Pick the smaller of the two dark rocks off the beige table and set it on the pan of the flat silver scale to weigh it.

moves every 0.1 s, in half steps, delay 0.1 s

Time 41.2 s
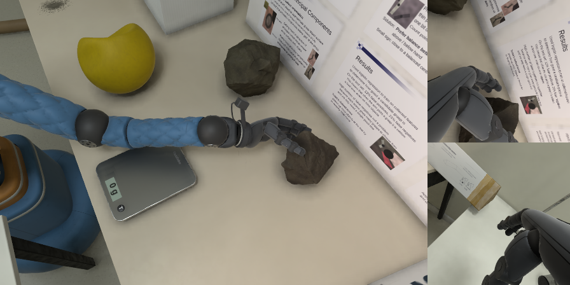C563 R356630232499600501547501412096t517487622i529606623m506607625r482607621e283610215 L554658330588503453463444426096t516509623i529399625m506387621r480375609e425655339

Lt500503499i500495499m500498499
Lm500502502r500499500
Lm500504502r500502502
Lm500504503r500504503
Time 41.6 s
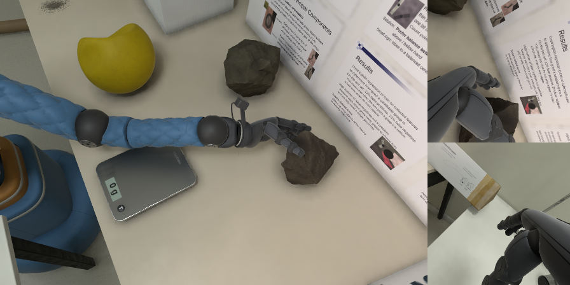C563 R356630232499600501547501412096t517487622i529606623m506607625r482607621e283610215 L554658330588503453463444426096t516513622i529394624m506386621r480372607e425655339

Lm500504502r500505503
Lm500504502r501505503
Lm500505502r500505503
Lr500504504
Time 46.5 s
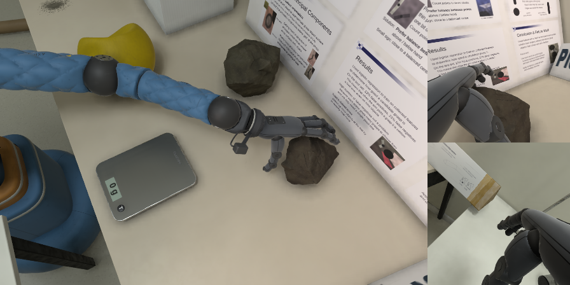C563 R356630232499600501547501412096t517487622i529606623m506607625r482607621e283610215 L553661320547580462412538472096t517537606i532370606m506369608r480370604e436634362

L500502500
L497498499
hold
hold
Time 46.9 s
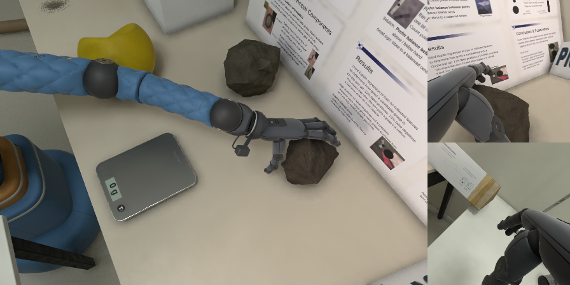C563 R356630232499600501547501412096t517487622i529606623m506607625r482607621e283610215 L554662319547580462412538472096t517537606i532370606m506369608r480370604e436634360

hold
hold
L497496502
L496496505
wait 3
Lt500496503i500504504m500504504r500504503
Lt500495503i499505504m500505504r501505504
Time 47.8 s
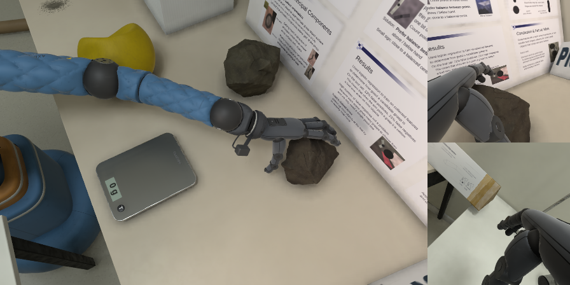C563 R356630232499600501547501412096t517487622i529606623m506607625r482607621e283610215 L554662320547580462412538472096t517536607i532371607m506370609r480370605e436634361

Lt500495503i499506505m500506505r500504504
Lt499496504i499506504m500506504r500504504
Lt499496505i499505504m500505504r500504504
Lt500496505i499504504m500505504r501505504
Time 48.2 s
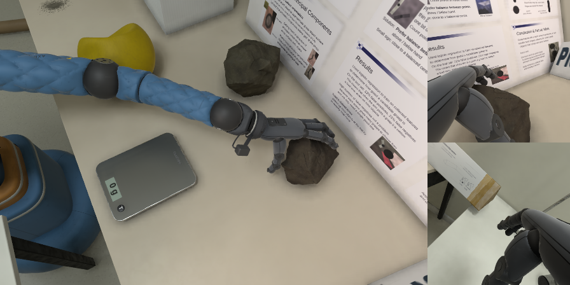C563 R356630232499600501547501412096t517487622i529606623m506607625r482607621e283610215 L554662320547580462412538472096t517530612i531378613m506377614r480376610e436634361

Lt500496503i500503503m500505504r501505504
Lt500497502i499505504m500505504r501506504
Lt500497501i499507504m500505503r501505504
Li499507504m500506503r501505503
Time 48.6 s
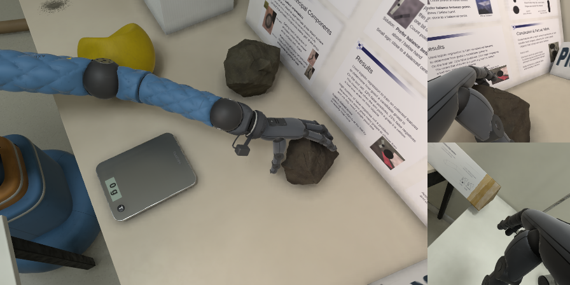C563 R356630232499600501547501412096t517487622i529606623m506607625r482607621e283610215 L554662320547580462412538472096t517525616i530384618m506383619r481383615e436634361

Lt500498500i499506504m500506503r501505503
Lt500496501i499505503m500501500r501506503
Lt500495502i499506503m500499499r501505503
Lt500495502i499507503r500505503
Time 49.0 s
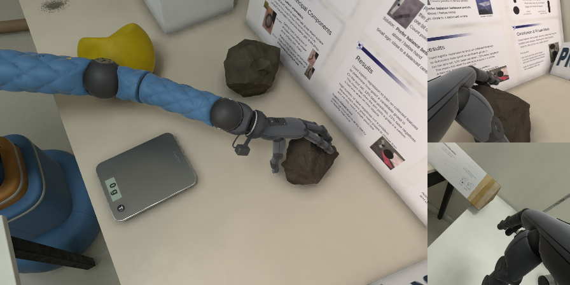C563 R356630232499600501547501412096t517487622i529606623m506607625r482607621e283610215 L554662320547580462412538472096t517521617i529391622m506385620r482389619e436634361

Lt500495503r500499500
Lr500499499
Lt500496502i500503501
Lt500496502i499506500
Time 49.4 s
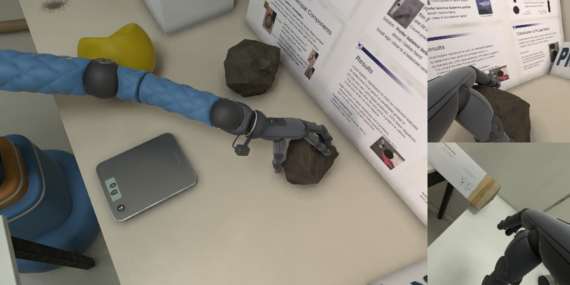C563 R356630232499600501547501412096t517487622i529606623m506607625r482607621e283610215 L554662320547580462412538472096t517516620i529397624m506384619r481388618e436634361

Lt500496502i499506500
Li500504499
Lt500496501i500499500
Lt500498501i500503501
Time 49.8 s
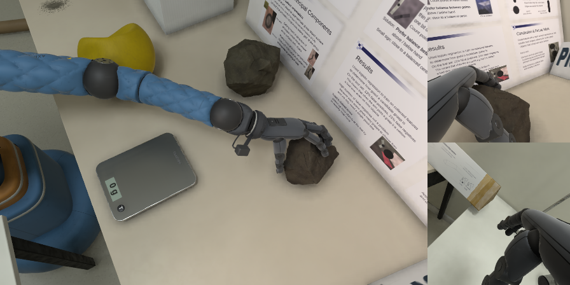C563 R356630232499600501547501412096t517487622i529606623m506607625r482607621e283610215 L554662320547580462412538472096t518511622i528402625m506384619r481387618e436634361

Lt499488503i499510502m500504501r500503501
Lt499477504i499516502m500508502r500504501
Lt500471504i499518501m500510502r500505502
Lt499475503r500505502
Lt497475502i499519499m500512503r500506502
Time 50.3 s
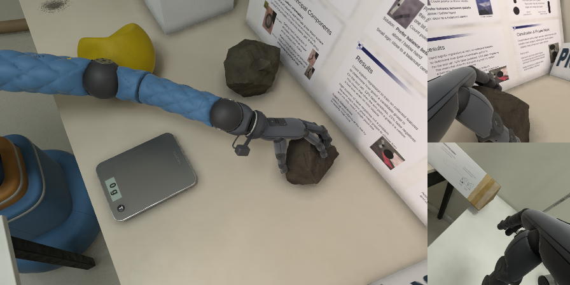C563 R356630232499600501547501412096t517487622i529606623m506607625r482607621e283610215 L554661319547579462412538472090t519503625i528407625m506388620r482389619e436634360

Lr500507502
Lt496476502i499518500m500511504r500508502
L494502501t496475502i499517500
L489504497501500502500
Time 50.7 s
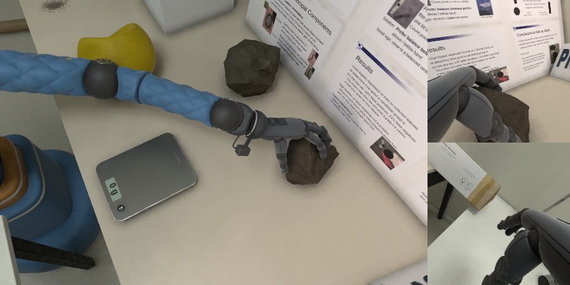C563 R356630232499600501547501412096t517487622i529606623m506607625r482607621e283610215 L554661319547579462412538471087t519503625i528409625m506390622r482390619e436634360

L483504492501498502500
L479504489503496501500t495477501i499518500m500512502
L476504484501496502500
L474504481501494502500
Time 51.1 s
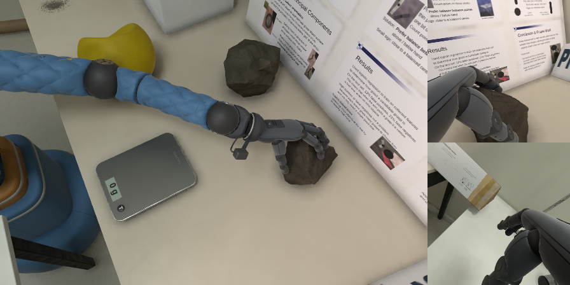C563 R356630232499600501547501412096t517487622i529606623m506607625r482607621e283610215 L552660318548580463413538468080t517497626i527411625m506390623r481388618e435636361

L470506478501494502500
L470506478500494500500t499482500i500514499r501511503
L471506476502492499500i500514499
L470506474503492501500t500482500i500513499m500511502e495516491
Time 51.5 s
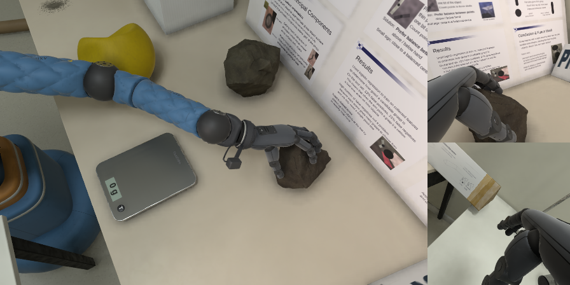C563 R356630232499600501547501412096t517487622i529606623m506607625r482607621e283610215 L548660314551579467416539463074t516493626i527414625m506392623r481387618e433639362

L469504472501492502500t499482499i500512499m500511502r501512504e496514490
L467506473501492502500i500512499r500512504
L465506474501492502500t501481498i499513499m500510502r500504501
L465506474501492502500t501481497i499514499m500512502r500505501
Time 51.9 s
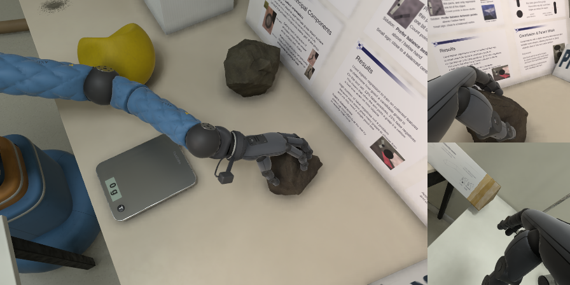C563 R356630232499600501547501412096t517487622i529606623m506607625r482607621e283610214 L542660310553579470418538457066t518488626i527417625m506393624r482388618e433642361

L464506473501492502500
L463508471501490502500t499485497i499515498m500515501
L466510472501492502500t499481494i498522496m500523499r501509503
L479510480i498522496
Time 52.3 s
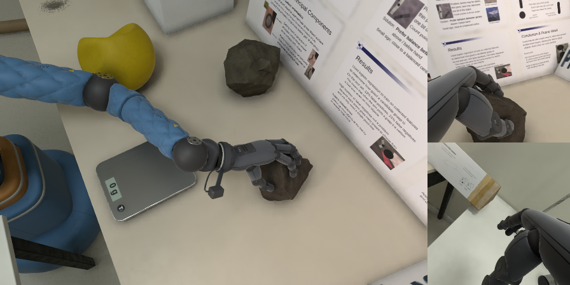C563 R356630232499600501547501412096t517487622i529606623m506607625r482607621e283610215 L537659305556579474422539451052t518480624i526424625m506398624r481386617e431645358

Lt499481494m500521499r501510503
L491516494502500503500t499481495i499517496m500520499r501511504
L490516495t499480495
Li499516496m500519499r501512504
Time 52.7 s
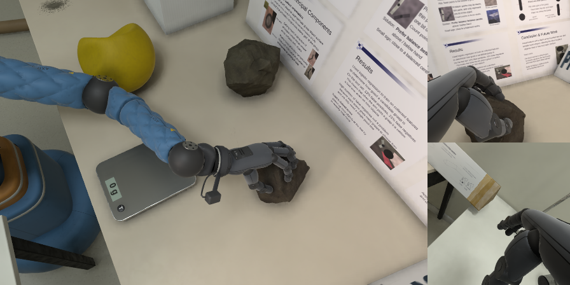C563 R356630232499600501547501412096t517487622i529606623m506607625r482607621e284610215 L536658304556579475422539451043t518477623i526431624m506404624r481385617e431645357

L489518497t500482495r500505502
L482518494500496504500t500488497i499511498m500516500r500504501
L477520489500492504500t499494499i499507499m500514500r500503501
L472520484499490506500t499501500i500505499m500512500r500503501
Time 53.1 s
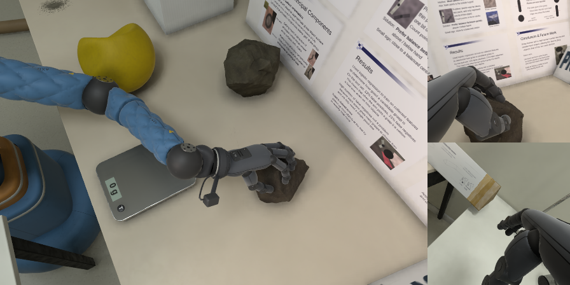C563 R356630232499600501547501412096t517487622i529606623m506607625r482607621e284610215 L535658303557579476423540450036t519472622i525434624m506404625r481384616e431646356

L468518478499488506500t499505501i500503500m500512500r500502501
L464518475499488506500t499507501i500502500m500511500
L463518474498488504500t499510501i500495500m500514500r501508503
L464518473498486504500i501487500m500518500r504545504
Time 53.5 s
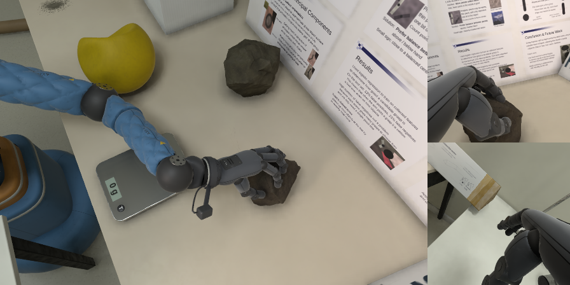C563 R356630232499600501547501412096t517487622i529606623m506607625r482607621e284610215 L530658300559579482428541444044t517478623i525432625m506403625r481383616e430649352

L467516473497486507500i501486499m500521499r505550503
L476518480497492507500i501492500m500523498r505550500
L501500502500502500500i500500501m500521497r504544497
Li500503500m500518497r504541496
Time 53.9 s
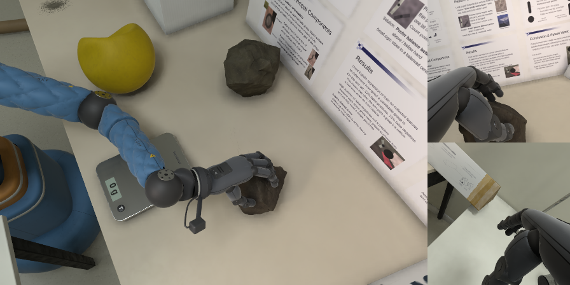C563 R355630232499600501547501412096t517487622i529606623m506607625r482607621e284610215 L528656299561578486431543442051t517490624i527420625m506425624r483409620e430649349

Lt499492500m500512498r503536493
Lt499487500i500501500m500506499r503532492
Lt499484500m500503499r503533491
L492516495t499488500i501494500m500499500r502528493
L493512497t499493500i501489500m500489501r502523495
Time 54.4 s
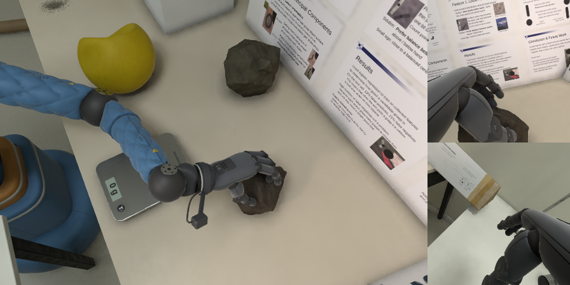C563 R355630232499600501547501412096t517487622i529606623m506607625r482607621e284610215 L529655300561578485431543442051t517494624i526423625m506432623r484417621e430648350

L496508498t499499501i501485500m500478502r502518498
L497504499t499505501i501487500m500477502r501514498
L497502499t500509501i501486500m500476500r501506503
L496502498t500516497i502483496m500479498r499491503
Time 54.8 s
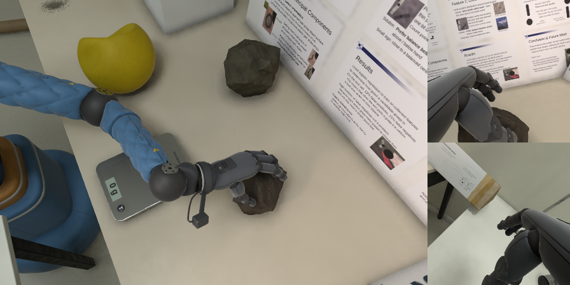C563 R356630232499600501547501412096t517487622i529606623m506607625r482607621e284610215 L529655300560578485431542442075t517499624i528406625m506409625r484419621e431648350

Lt500524491i502482493m500478494r498483500
L497502499t500523490i502486492m500481491r497473494
Lt500520488i502484489m500481487r497470488
Lt500514490i502483486m500484488r497472485
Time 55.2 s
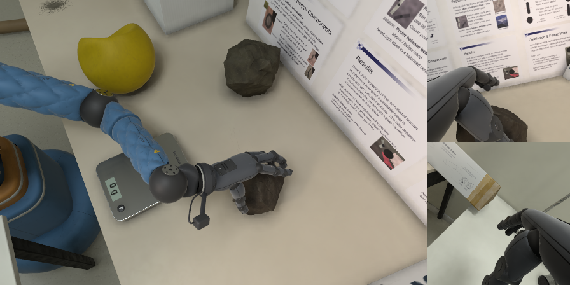C563 R356630232499600501547501412096t517487622i529606623m506607625r482607621e284610215 L529656299560579485431541441096t517523617i530386619m506382618r482396620e430648349

Lm500490492r498482489
Lt500510492m500495496r499490493
Lr499494495e504492500
Lt500501498i500499499e511478510
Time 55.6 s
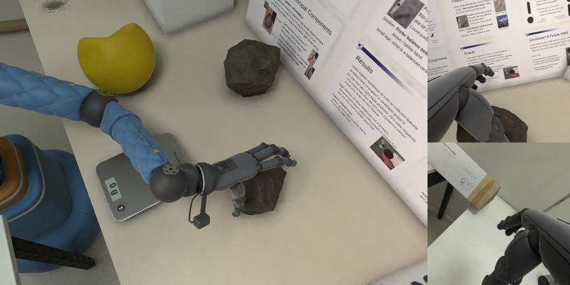C563 R356630232499600501547501412096t517487622i529606623m506607625r482607621e284610215 L529656299560579485431541441096t517536608i532371607m506369608r480372606e431648350

Le518466517
Lr500499500e519462516
Le517462513
Le516464511
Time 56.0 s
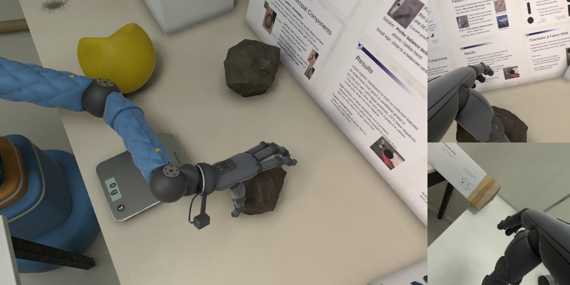C563 R356630232499600501547501412096t517487622i529606623m506607625r482607621e284610215 L529656299560579485431541441096t517537606i532370606m506369608r479369604e434640355

Le514464508
Le512466504
Le511468503
Le510470501
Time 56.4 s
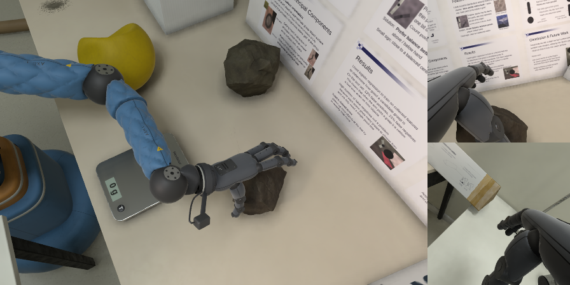C563 R356630232499600501547501412096t517487622i529606623m506607625r482607621e284610215 L529655299560579485431541441096t517537606i532370606m506369608r479369604e437632358

Le509472499
Le508474498
hold
hold
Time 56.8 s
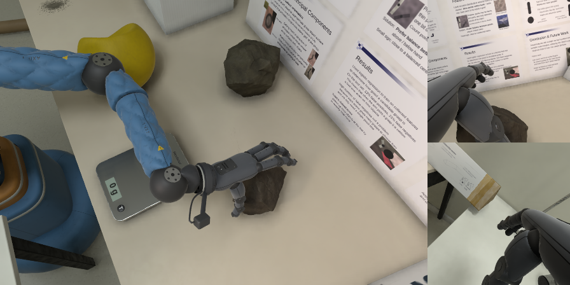C563 R356630232499600501547501412096t517487622i529606623m506607625r482607621e284610215 L529655299560578485431541441096t517537606i532370606m506369608r479369604e439626358

hold
L495498503501506502500
L493498507500514504500
L492494510500520504500
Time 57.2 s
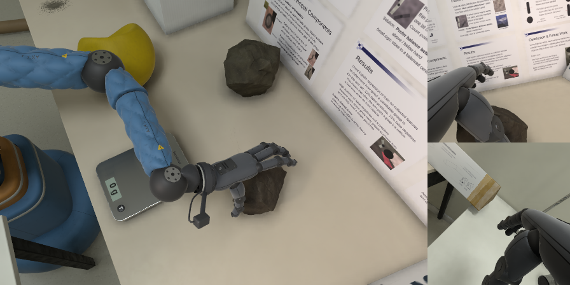C563 R356630232499600501547501412096t517487622i529606623m506607625r482607621e284610215 L529656300559579483429541443096t517537606i532370606m506369608r479369604e439625361

L490494511501522506500
L490496511501524509500
L490498511501526509500
L492498510501528509500
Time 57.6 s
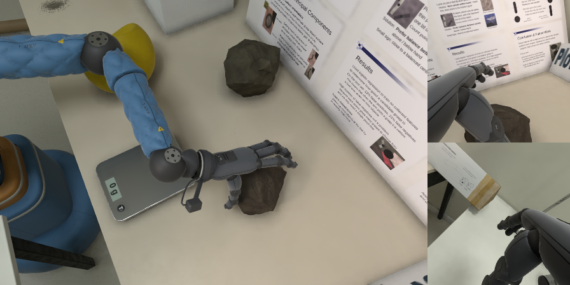C563 R356630232499600501547501412096t517487622i529606623m506607625r482607621e284610215 L527656301550582474418537457096t517536606i532370606m506369608r479369604e438618371

L492500510502530511500
L490500511502532511500
L490500511502532511500
L492500510500532512500
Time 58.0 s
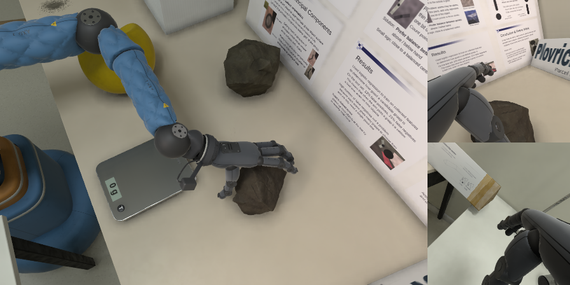C563 R356630232499600501547501412096t517487622i529606623m506607625r482607621e284610215 L525657302537586465407531478096t517536606i532370606m506369608r479369604e436610378

L494502509500532512500
L494502509501532509500
L491502508501532509500
L491504508502530511500
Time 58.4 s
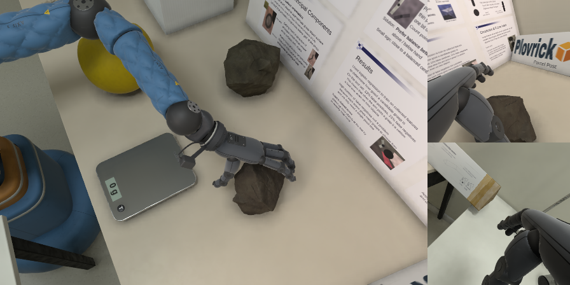C563 R356630232499600501547501412096t517487622i529606623m506607625r482607621e283610215 L523659304520589459403523502096t517536606i532370606m506369607r479369604e435605381

L493504507502530511500
L496502505501528509500
L496502505500526507500
L495504503500526507500
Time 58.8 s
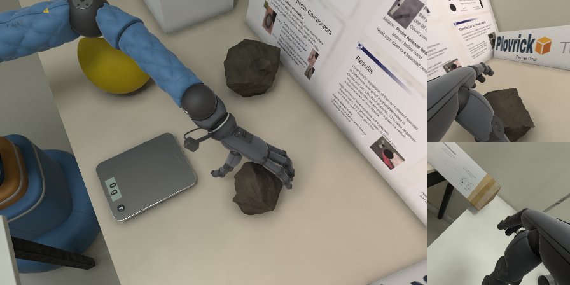C563 R356630232499600501547501412096t517487622i529606623m506607625r482607621e283610215 L522660305504590457404515523096t517536606i532370606m506369607r479369604e435607380

L496504500501524506500
L496504500501520506500
L494502501501518506500
hold
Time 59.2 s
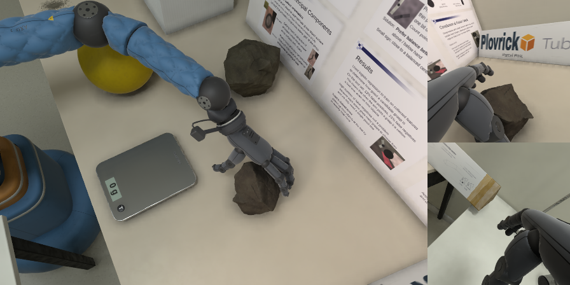C563 R356630232499600501547501412096t517487622i529606623m506607625r482607621e283610215 L521662305492590458408510539096t517536606i532370606m506369607r479369604e436612376

hold
hold
L497500499
L498504497
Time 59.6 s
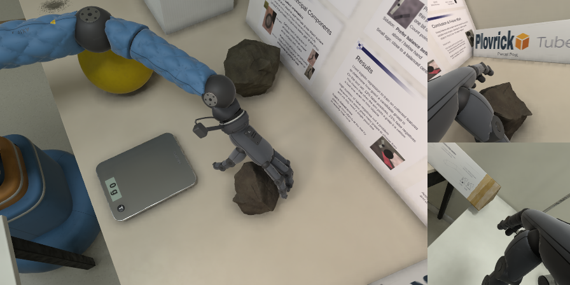C563 R356630232499600501547501412096t517487622i529606623m506607625r482607621e283610215 L521662305490590458410509541096t517536606i532370606m506369607r479369604e437612375

L498506497
L496506498
L494506499
hold
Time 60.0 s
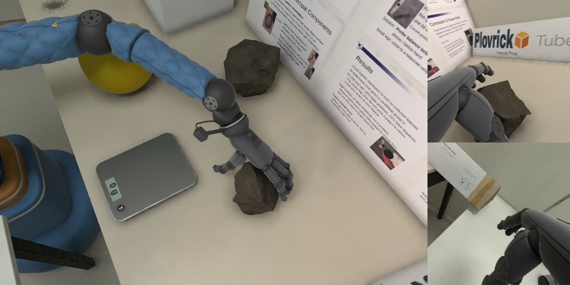C563 R356630232499600501547501412096t517487622i529606623m506607625r482607621e283610215 L521665304490590458409509541096t517536606i532370606m506369607r479369604e437613375

hold
hold
Lt500495504i499506505m500506505r501506505
Lt500491508i499511509m500512509r501512510
Lt500488509i499512509m500512509r501513510
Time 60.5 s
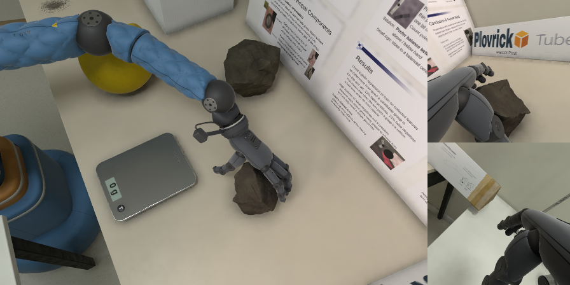C563 R356630232499600501547501412096t517487622i529606623m506607625r482607621e283610215 L521665304490590458409509541096t517532610i531376611m506374612r480375609e437614375

Lt500488508i499512509m500512509r501510507
Lt500490505i499511507m500498498r500499498
Li499511507
Lt500498501i499510505
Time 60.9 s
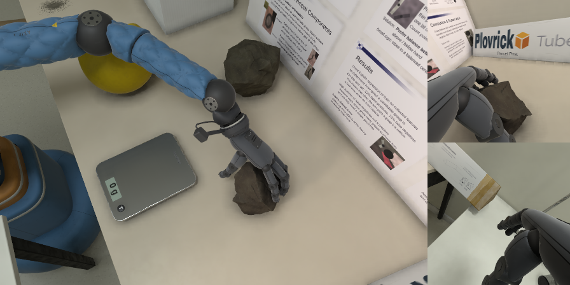C563 R356630232499600501547501412096t517487622i529606623m506607625r482607621e283610215 L521664304491590458410510541096t517519619i530388621m506376614r480376610e437613375

Lt500501499i500504501m500508504r500502501
Lt499500500i500506501m500510506r500501501
L494502501501502502500t500504498i500502500m500506504
Lt500505497i500500499
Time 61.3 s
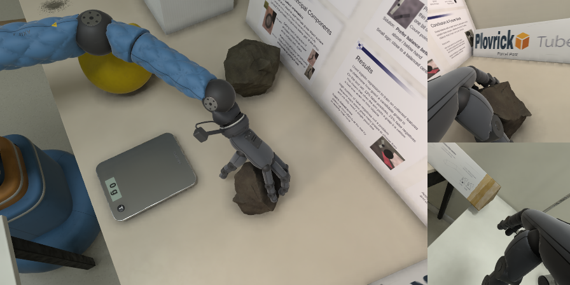C563 R356630232499600501547501412096t517487622i529606623m506607625r482607621e283610215 L521664304491590458410511541096t516520618i529391622m506380617r480377611e437613375

Lt500505497i500500499r500501500
Li500500499
Li500500499
Li500500499r500499500
Li500500499
Li500500499
Li500500499r500501500
Li500500499
Li500500499
Li500500499r500499500
Li500500499
Li500500499
Li500500499r500501500
Li500500499
Li500500499
Li500500499r500499500
Li500500499
Li500500499
Li500500499r500501500
Li500500499
Li500500499
Li500500499r500499500
Li500500499
Li500500499
Li500500499r500501500
Li500500499
Li500500499
Li500500499r500499500
Li500500499
Li500500499
Li500500499r500501500
Li500500499
Li500500499
Li500500499r500499500
Li500500499
Li500500499
Li500500499r500501500
Li500500499
Li500500499
Li500500499r500499500
Li500500499
Li500500499
Li500500499r500501500
Li500500499
Li500500499
Li500500499r500499500
Li500500499
Li500500499
Li500500499r500501500
Li500500499
Li500500499
Li500500499r500499500
Li500500499
Li500500499
Li500500499r500501500
Li500500499
Li500500499
Li500500499r500499500
Li500500499
Li500500499
Li500500499r500501500
Li500500499r500501501
Li500500499r500501500
Li500500499
Li500500499r500501500
Li500500499r500499500
Li500500499
Li500500499
Li500500499r500501500
Li500500499
Li500500499
Li500500499r500499500
Li500500499
Li500500499
Li500500499r500501500
Li500500499
Li500500499
Li500500499r500499500
Li500500499
Li500500499
Li500500499r500501500
Li500500499
Li500500499
Li500500499r500499500
Li500500499
Li500500499
Li500500499r500501500
Li500500499
Li500500499
Li500500499r500499500
Li500500499
Li500500499
Li500500499r500501500
Li500500499r500501501
Li500500499r500501500
Li500500499
Li500500499r500501500
Li500500499r500499500
Li500500499
Li500500499
Li500500499r500501500
Li500500499
Li500500499
Li500500499r500499500
Li500500499
Li500500499
Li500500499r500501500
Li500500499r500501501
Li500500499
Li500500499
Li500500499r500502501
Li500500499
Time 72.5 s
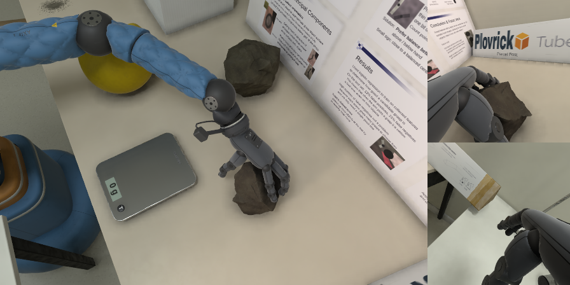C563 R356630232499600501547501412096t517487622i529606623m506607625r482607621e283610215 L521664304491590458410511542096t517523617i529391622m506380617r481379612e437614375

Li500500499
Li500500499
Li500500499
Li500500499
Li500500499
Li500500499
Li500500499
Li500500499
Li500500499
Li500500499
Li500500499
Li500500499
Li500500499
Li500500499
Li500500499
Li500500499
Li500500499
Li500500499
Li500500499
Li500500499
Li500500499
Li500500499
Li500500499
Li500500499
Li500500499
Li500500499
Li500500499
Li500500499
Li500500499
Li500500499
Li500500499
Li500500499
Li500500499
Li500500499
Li500500499
Li500500499
Li500500499
Li500500499
Li500500499
Li500500499
Li500500499
Li500500499
Li500500499
Li500500499
Li500500499
Li500500499
Li500500499
Li500500499
Li500500499
Li500500499
Li500500499
Li500500499
Li500500499
L490504499501496502500i500500499
L485504495501488502500i500500499
L480504491501484502500i500500499
L479504489502482503500i500500499
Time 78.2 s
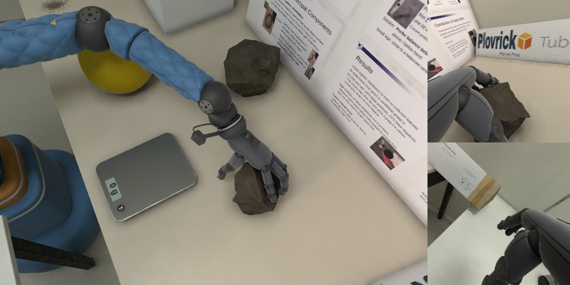C563 R356630232499600501547501412096t517487622i529606623m506607625r482607621e283610215 L521664302495590457407511534096t517523617i529391622m506379617r480377611e436611377

L477504486502480503500i500500499r500502501
L476506484500478504500i500500499
L473506483499476503500i500499499
L472504484501474502500i500499498r500504502
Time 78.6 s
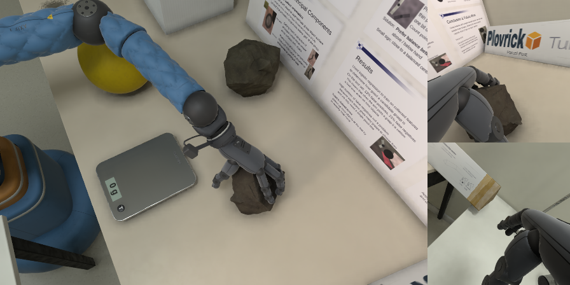C563 R356630232499600501547501412096t517487622i529606623m506607625r482607621e283610215 L518664299502590457402511519096t517523617i529392623m506378616r480373609e435608379

L471504483500472504500
L471502480500470504500t500500501i500504501m500510505r500505502
L472504477499468503500t500496502
L474504476499468503500r500504502
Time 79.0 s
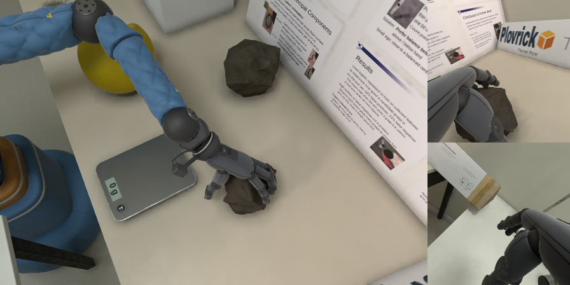C563 R356630232499600501547501412096t517487622i529606623m506607625r482607621e283610215 L514664296511590459401511497096t517522617i529395623m506381618r480374609e436609378

L471506476499468503500r500503501
L468508475499466503500
L468508475498466504500r500502501
L473508475497466502500r500501501e510534459
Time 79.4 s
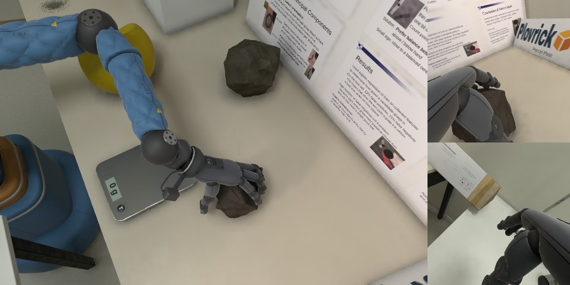C563 R356630232499600501547501412096t517487622i529606623m506607625r482607621e283610215 L510664292521590463404511473096t517519619i529396624m506382619r480374608e437615373

L474506476498466501500e510534452
L472506473499466503500r500502501
L471506471498466504500t500496501i500504501m500510504
L472504473497466502500
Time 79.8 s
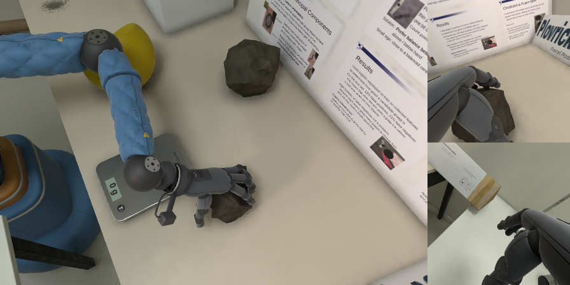C563 R356630232499600501547501412096t517487622i529606623m506607625r482607621e284610215 L507663289530590469414511449096t517518619i529397624m506382620r480373608e439621364

L474506473498468501500i500503501r500502501
L475506475498468501500
L475506475498468501500
L474506473498468501500
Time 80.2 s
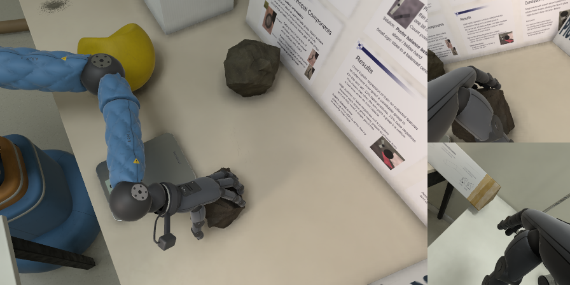C563 R356630232499600501547501412096t517487622i529606623m506607625r482607621e283610215 L504663286536590477429511430096t517514620i528400625m506383620r480373608e439627353

L475506475498470501500
L476506477498472501500
L477506479498472501500
L476506480497474499500
